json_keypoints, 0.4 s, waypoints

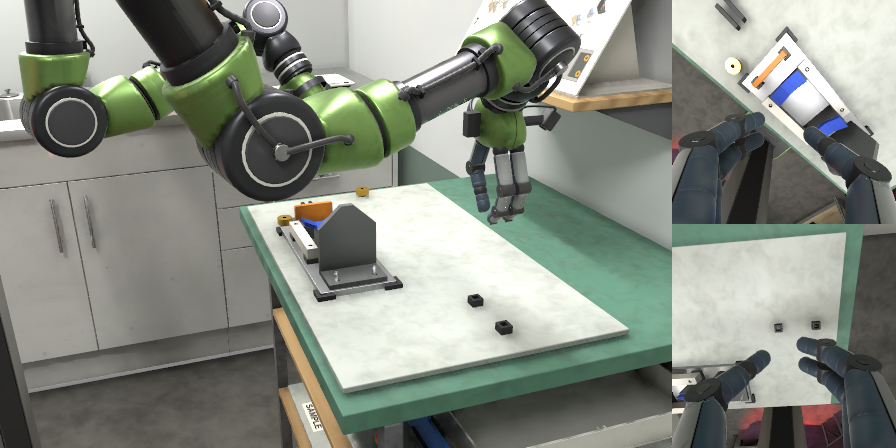R 588 -57 164, 0 0 -100, 2 -100 0, 27, tips 0 -23 145, 12 21 146, -12 22 146. L 408 249 157, 0 -2 -100, 64 -76 2, 40, tips 0 29 145, 12 -28 147, -12 -28 147. Base. Camera 149 -814 487, 26 89 -37, 96 -29 -3
{"right": {"points": [587.6, -57.4, 284.0, 587.2, -33.7, 164.0, 588.2, -80.8, 164.0], "thumb": [0.0, -22.6, 145.3], "index": [11.5, 21.2, 146.0], "middle": [-11.5, 21.8, 146.0]}, "left": {"points": [407.8, 251.8, 276.8, 426.7, 226.4, 157.3, 388.3, 271.9, 156.3], "thumb": [0.0, 28.9, 145.3], "index": [11.5, -27.8, 146.8], "middle": [-11.5, -27.8, 146.7]}, "base": [0.0, 0.0, 0.000]}

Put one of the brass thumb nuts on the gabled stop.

{"right": {"points": [587.8, -57.3, 283.9, 587.4, -33.8, 164.0, 588.4, -80.7, 163.9], "thumb": [0.0, -22.5, 145.3], "index": [11.5, 21.3, 146.0], "middle": [-11.5, 21.3, 145.9]}, "left": {"points": [389.3, 353.9, 202.5, 416.8, 343.4, 82.5, 361.3, 363.7, 82.5], "thumb": [0.0, 29.0, 145.2], "index": [11.5, -27.5, 147.0], "middle": [-11.5, -27.9, 146.6]}}
